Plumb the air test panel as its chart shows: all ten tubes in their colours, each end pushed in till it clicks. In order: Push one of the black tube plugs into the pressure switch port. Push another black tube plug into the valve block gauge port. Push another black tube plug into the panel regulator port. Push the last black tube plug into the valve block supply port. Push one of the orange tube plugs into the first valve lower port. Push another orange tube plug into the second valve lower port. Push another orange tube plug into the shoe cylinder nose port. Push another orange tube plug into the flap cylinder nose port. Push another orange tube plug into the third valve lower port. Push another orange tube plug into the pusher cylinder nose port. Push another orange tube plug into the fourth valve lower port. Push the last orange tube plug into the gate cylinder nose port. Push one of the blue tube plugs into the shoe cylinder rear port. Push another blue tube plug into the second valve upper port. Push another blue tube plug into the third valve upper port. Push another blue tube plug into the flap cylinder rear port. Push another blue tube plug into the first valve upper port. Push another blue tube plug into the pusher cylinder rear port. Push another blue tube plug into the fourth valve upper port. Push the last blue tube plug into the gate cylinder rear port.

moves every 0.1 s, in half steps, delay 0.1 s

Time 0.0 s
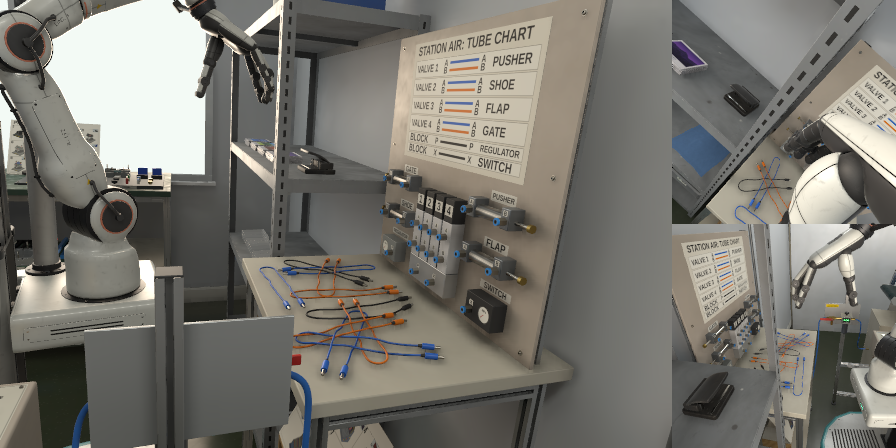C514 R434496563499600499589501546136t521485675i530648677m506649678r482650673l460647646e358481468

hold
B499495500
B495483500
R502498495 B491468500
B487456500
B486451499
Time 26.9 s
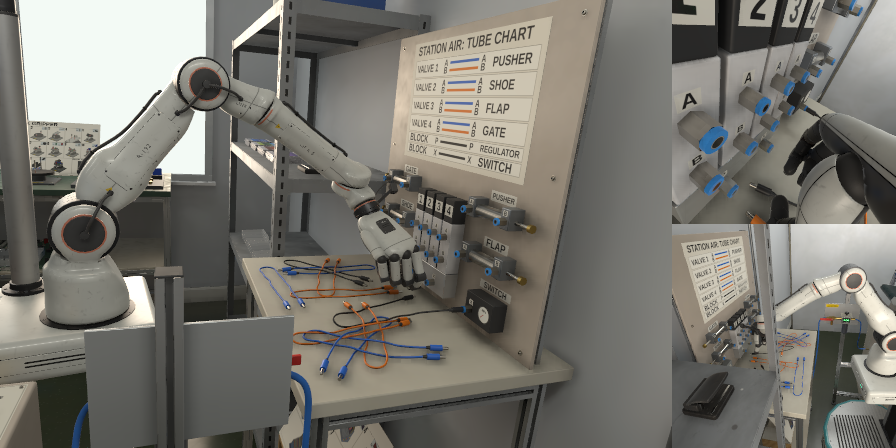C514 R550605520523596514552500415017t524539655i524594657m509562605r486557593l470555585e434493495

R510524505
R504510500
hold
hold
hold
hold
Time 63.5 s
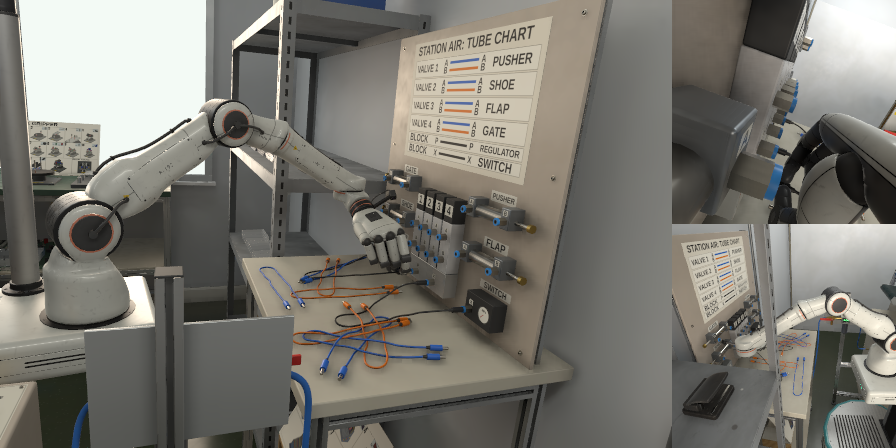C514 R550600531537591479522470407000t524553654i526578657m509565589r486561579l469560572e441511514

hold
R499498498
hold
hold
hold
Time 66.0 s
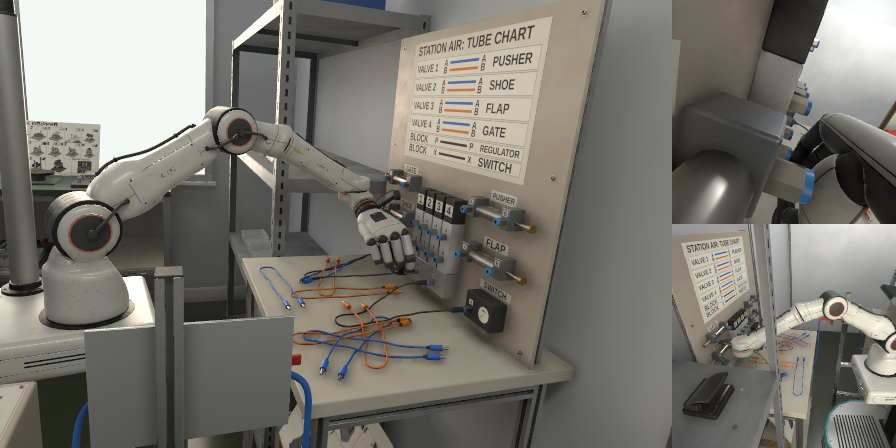C514 R553600533536591479521470407000t521554654i526579657m509565589r486561579l469560572e443515515

hold
R510498505
R511498506
hold
R511498506
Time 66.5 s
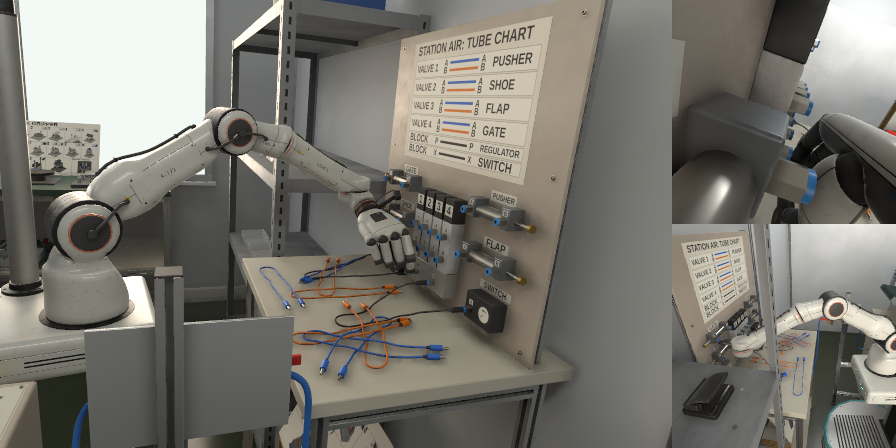C514 R553600533536591479521470407000t521554654i526579657m509565589r486561579l469560572e443515516

hold
hold
hold
Rt505518491i503484491
Rt504517492
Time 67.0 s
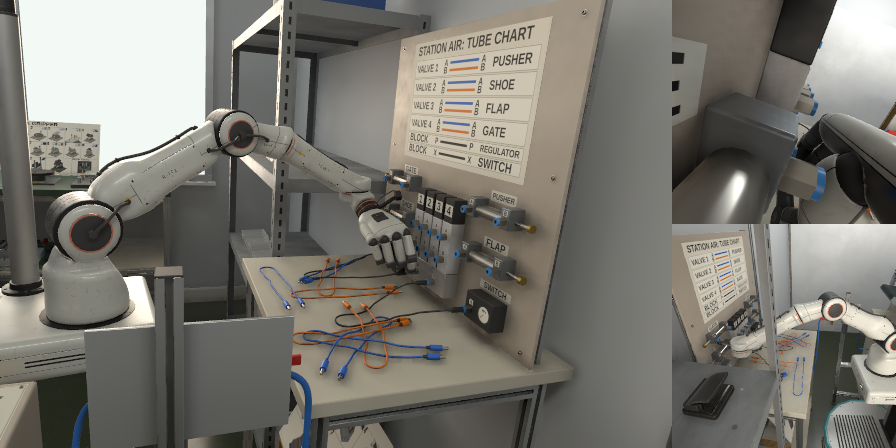C514 R554601534536591479521470407000t523555654i526576655m509565589r486561579l469560572e443516516

R502496499t501508496i501492496
R500496500t499499500i498500500
R497498499t499496500i498501500
R494498496t500496500i500502499
Rt500496500i500503500
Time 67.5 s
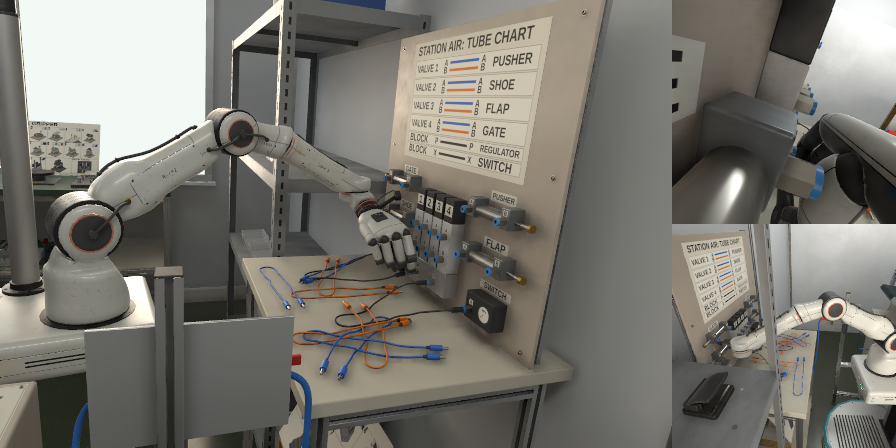C514 R554601534537591479522470407000t522554654i526577656m509565589r486561579l469560572e443515516

Rt501495500i499507500m500500503r500499502l500499502
Rt501497501i499506501m500498509r500495505l501496504
Rt501498501i499504501m500497511r500497508l500499506
R496498495502498499500t501499501m500499509r500499505l501499504
R493498492501494497500i500501500m500501505r500500503l501499508
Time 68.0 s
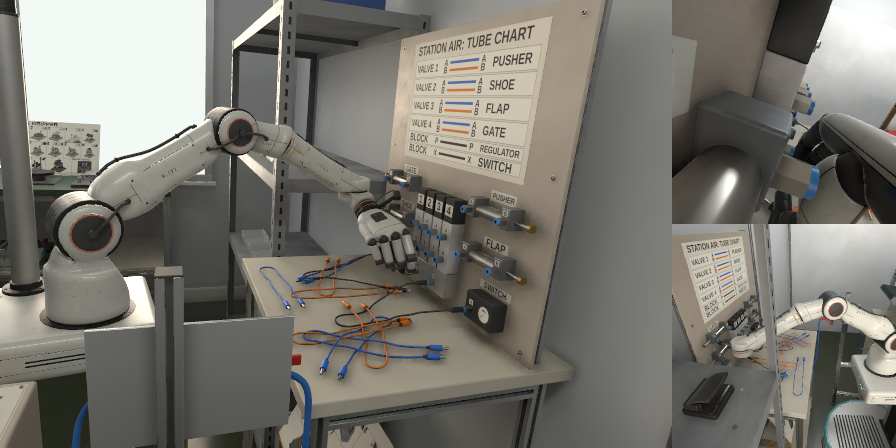C514 R553601534537591479522470407003t524549654i525584656m509562599r486557586l469557577e442514515

R490498491501492497500m500500503r500500503
R490498491501492497500m500500503
R490496491501490497500r500500503
R490496491501490497500m499500502r500500503l501500501
R491498493r500500503
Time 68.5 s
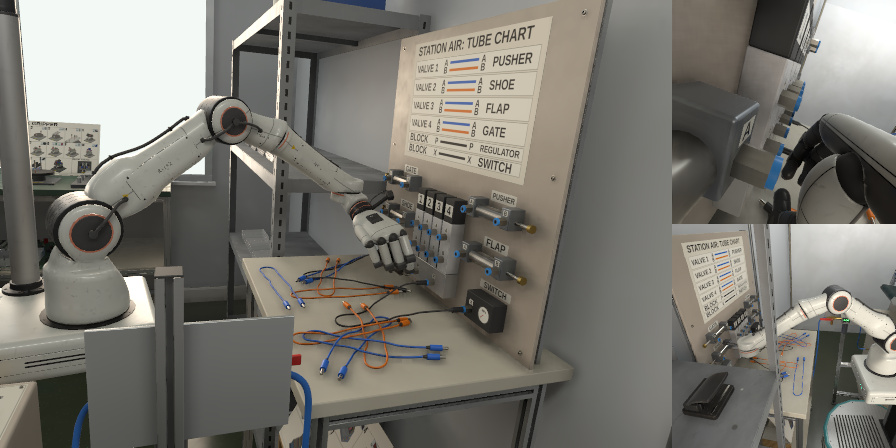C514 R551601532540590484529470409004t524548655i525585656m509562604r486557591l469556584e438507512

R496500495500498500500m500500501r500500503
hold
hold
hold
hold
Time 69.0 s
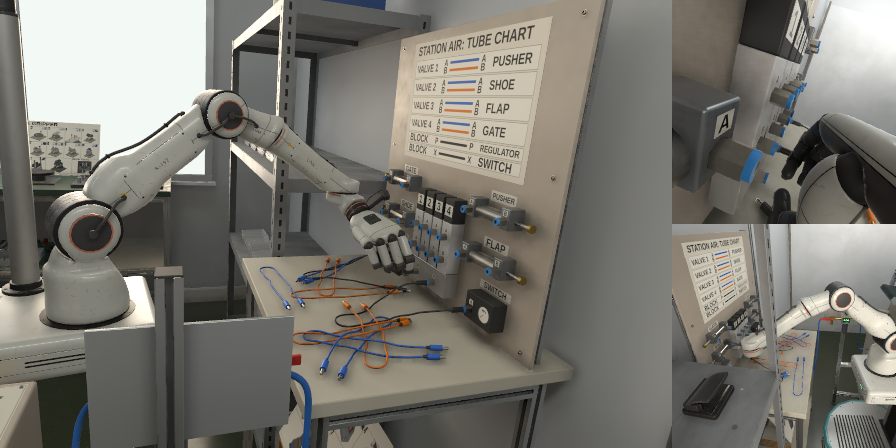C514 R551601531541590484530470409004t524548655i525585656m509562605r486557594l470556585e438506512

Rt500505500i500495500
hold
Rt500504500i500495500
Rt500503500i500495500
Rt500503500i500495500
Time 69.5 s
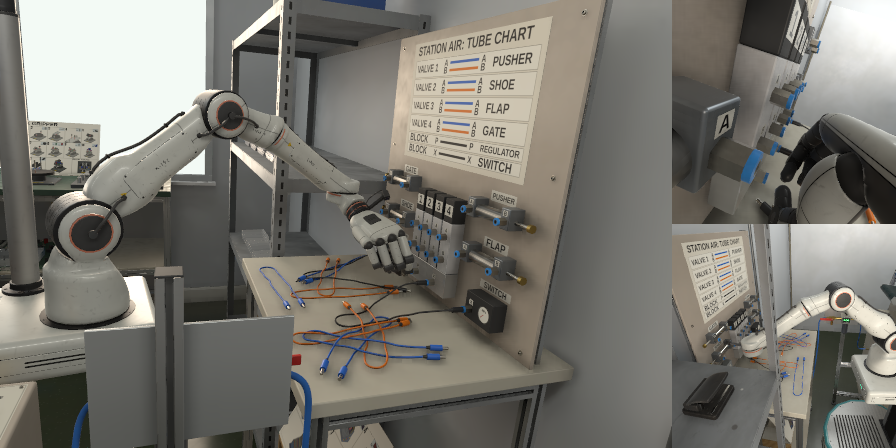C514 R551601531541590484530470409000t524553655i526581657m509562605r486557594l470556585e438506512

Rt500504500i501495500
Rt500504500i500496500
Rt500500499i500499500
Rt501502498i501497498m500500499r500500499l500500499
Rt501506497i501493496m500500496r500500496l500500497
Rt501509496i501491495m500500495r500500496l501500496
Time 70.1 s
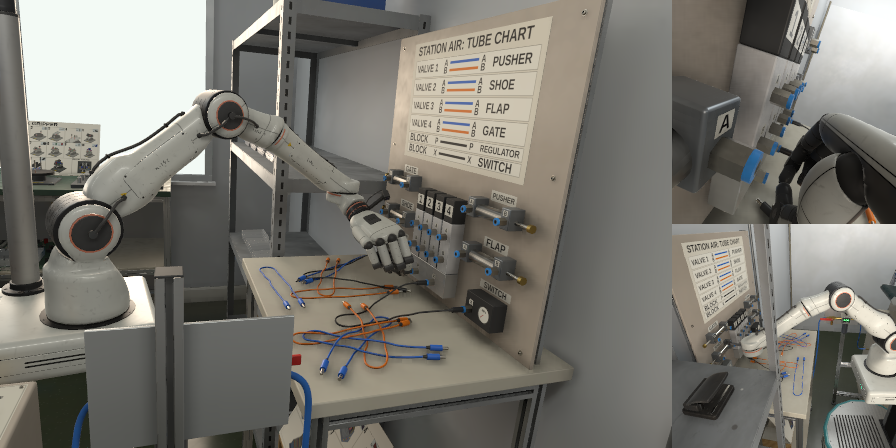C514 R551601531541590484530470409000t524556654i527576657m509562605r486557594l470556584e438506512

Rt500504499i500496499m500500495r500500496l502501496
Rt500501500i500499500r500500497l501501497
R488486496497498499500t500499500i500501500
R474470495495496498500t500493500i499508500m500500502r499500502l501500502
R452460499486488497500t500488502i499513500m500499505r499501505l501498504
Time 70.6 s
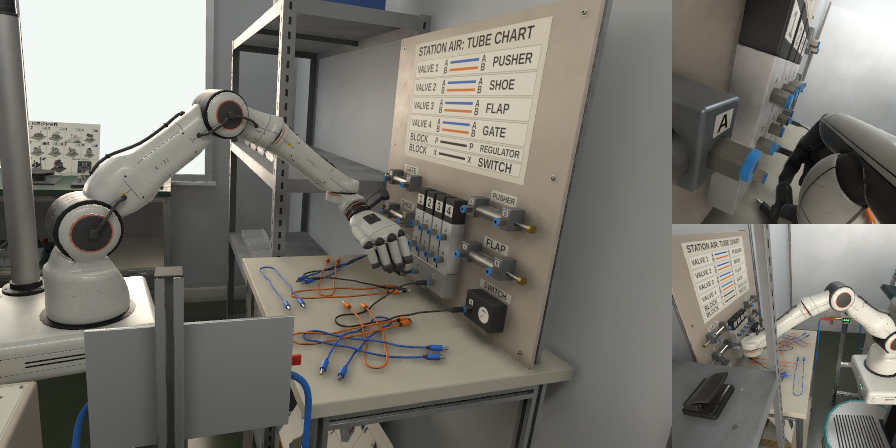C514 R550600531541590484531470410000t524557654i526575657m509562598r486557588l470557579e437505511

R431464505470476494500t500488500i498513500
R424472510468472495500i499508500m499500503r500500503l500500503
R431478509479478502500m499501503
R458480503500494511500
R494482496524512519500t500501500
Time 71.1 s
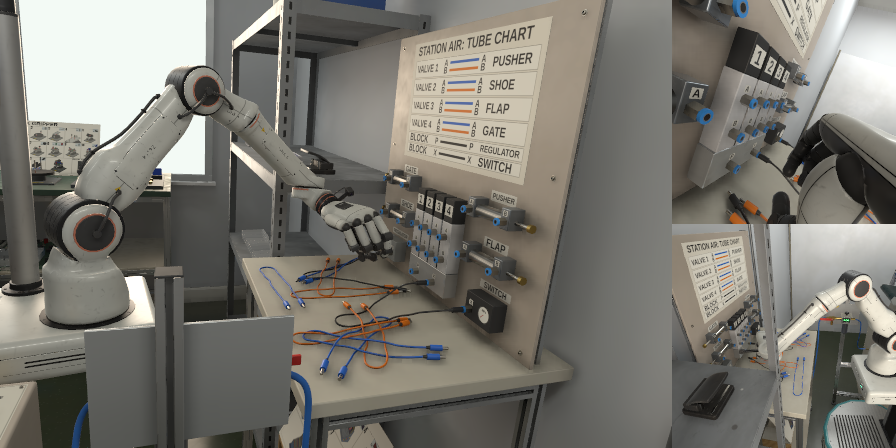C514 R532590532547585476547453425011t524543654i525590657m509562605r486557594l470556584e423493508

R519482495539522524500
R526482501546520525500
R524494506549512526500
R522516507550506526500
R503538497546504525500
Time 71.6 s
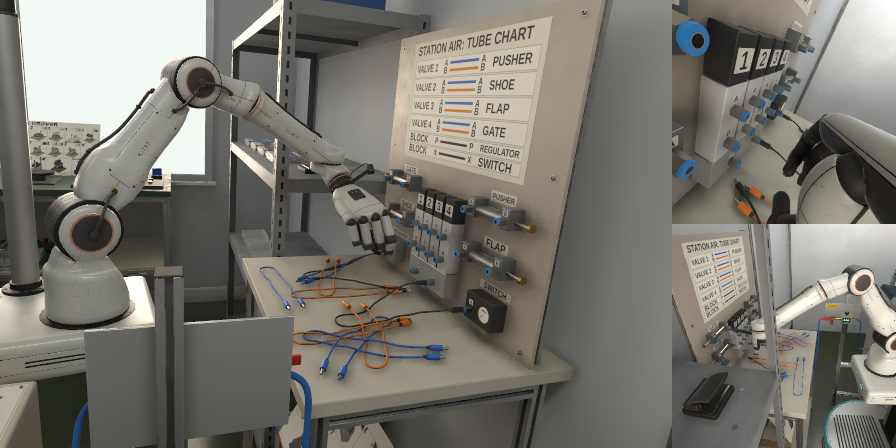C514 R535589534527596501540490409011t524544654i525591657m509562606r486557594l470556585e425491502

R476554483540504526500
R467552481535506519500
R477540490528510511500
R490530497517508506500
R498528501
